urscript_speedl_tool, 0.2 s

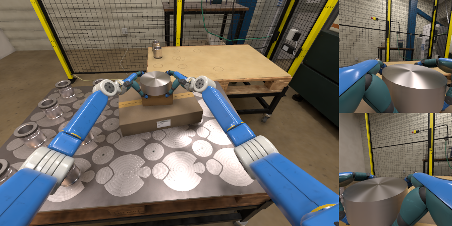R -25 417 661, -78 61 13, -7 -30 95, 96, tips -2 -3 122, 14 124 111, -2 116 121. L -108 418 654, 74 62 26, 8 30 -95, 96, tips -1 4 121, 14 -126 109, -3 -118 120. Base. Head -5 42. Camera 1182, 0 67 74, 100 0 0

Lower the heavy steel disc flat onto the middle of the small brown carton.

speedl(in_tool([-0.013, 0.000, -0.020, 0.00, 0.00, 0.00]), a=5) # right
rq_move(0) # right
set_thumb([0.055, -0.111, -0.045]) # right
set_index([0.027, 0.029, -0.027]) # right
set_middle([0.017, 0.049, -0.054]) # right
speedl(in_tool([-0.017, -0.001, -0.021, 0.00, 0.00, 0.00]), a=5) # left
rq_move(0) # left
set_thumb([0.052, 0.107, -0.040]) # left
set_index([0.021, -0.015, -0.009]) # left
set_middle([0.017, -0.060, -0.055]) # left
set_base([0.000, 0.000, 0.00])
set_head([0.00, 0.00])
